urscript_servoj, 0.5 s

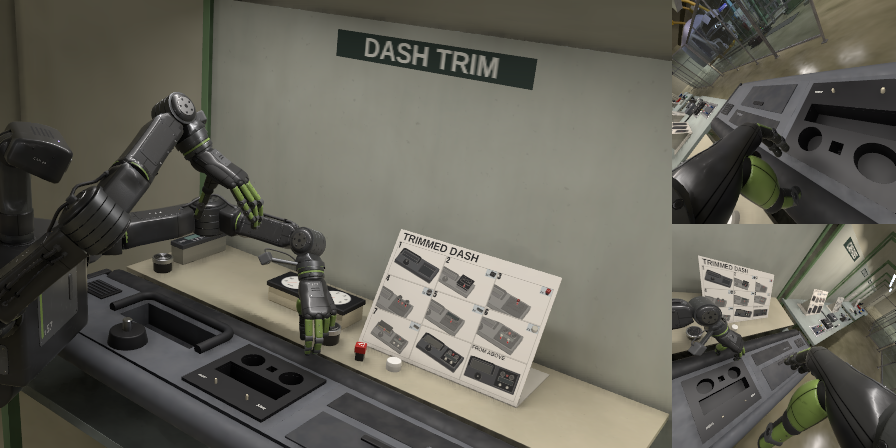R joints 132 1 -76 71 -90 105 -109, 421 71 385, 0 0 -100, 100 0 0, 96, tips 15 -12 123, 21 106 124, 4 106 125, -13 107 122, -28 104 102. L joints 95 44 -94 73 118 -62 -42, 577 204 66, -1 0 -100, -42 91 0, 52, tips 15 -14 124, 23 -80 125, 6 -80 125, -10 -40 66, -21 -39 59. Torso joints 366. Base. Camera 782 -1330 887, -10 94 -33, 99 13 8
servoj([2.3079, 0.0217, -1.3187, 1.2469, -1.5648, 1.8402, -1.9046]) # right
rq_move(0) # right
set_thumb([0.015, -0.012, 0.123]) # right
set_index([0.021, 0.106, 0.124]) # right
set_middle([0.004, 0.106, 0.125]) # right
set_ring([-0.013, 0.107, 0.122]) # right
set_little([-0.028, 0.104, 0.102]) # right
servoj([1.6628, 0.7732, -1.6323, 1.2768, 2.0509, -1.0908, -0.7378]) # left
rq_move(118) # left
set_thumb([0.015, -0.014, 0.124]) # left
set_index([0.023, -0.080, 0.125]) # left
set_middle([0.006, -0.080, 0.125]) # left
set_ring([-0.010, -0.040, 0.066]) # left
set_little([-0.021, -0.039, 0.059]) # left
set_torso([0.366])
set_base([0.000, 0.000, 0.0000])

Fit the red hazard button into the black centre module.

servoj([2.3073, 0.0223, -1.3189, 1.2479, -1.5649, 1.8400, -1.9040]) # right
servoj([1.6931, 0.7882, -1.6879, 1.2364, 1.9029, -0.9645, -0.4114]) # left
rq_move(125) # left
set_thumb([0.014, -0.015, 0.124]) # left
set_index([0.023, -0.078, 0.125]) # left
set_middle([0.006, -0.078, 0.125]) # left
set_ring([-0.010, -0.040, 0.065]) # left
set_base([0.000, 0.000, -0.0001])
